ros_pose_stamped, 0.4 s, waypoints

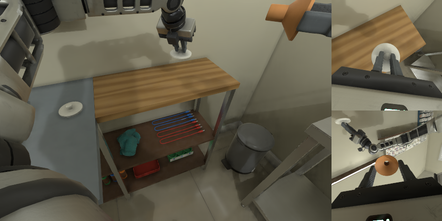R 408 11 346, -1 100 1, -100 -1 0, 61. L 621 311 174, 57 9 -82, 16 -99 0, 19. Base. Head 33 43. Camera 109 45 394, 61 40 -68, 54 -84 0
right_pose: {position: {x: 0.4083, y: 0.0110, z: 0.3460}, orientation: {x: -0.501, y: 0.497, z: 0.503, w: 0.500}}
right_gripper: {position: 0.0610}
left_pose: {position: {x: 0.6211, y: 0.3111, z: 0.1737}, orientation: {x: -0.951, y: -0.078, z: -0.300, w: 0.022}}
left_gripper: {position: 0.0186}
base: {forward: 0.0000, left: 0.0000, turn_left: 0.000}
head: {pan: 0.575, tilt: 0.752}

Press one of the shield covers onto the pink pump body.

right_pose: {position: {x: 0.4086, y: 0.0108, z: 0.3460}, orientation: {x: -0.500, y: 0.501, z: 0.499, w: 0.499}}
right_gripper: {position: 0.0510}
left_pose: {position: {x: 0.6065, y: 0.3302, z: 0.1994}, orientation: {x: -0.953, y: -0.036, z: -0.301, w: 0.008}}
left_gripper: {position: 0.0000}
base: {forward: -0.0013, left: -0.0001, turn_left: 0.001}
